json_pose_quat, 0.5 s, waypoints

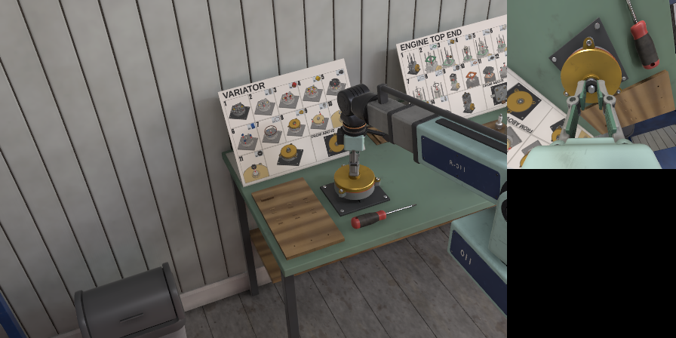R 118 -601 89, 0 0 -100, 52 85 0, 18. Base. Camera 714 546 1120, -20 -76 -62, -94 33 -11
{"arm": {"position": [0.118, -0.601, 0.089], "rotation": [0.000, -0.271, -0.963, -0.001], "gripper": 0.018}, "base": [0.000, 0.000, 0.000]}

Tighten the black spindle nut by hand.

{"arm": {"rotation": [0.000, -0.801, -0.599, -0.001], "gripper": 0.009}}
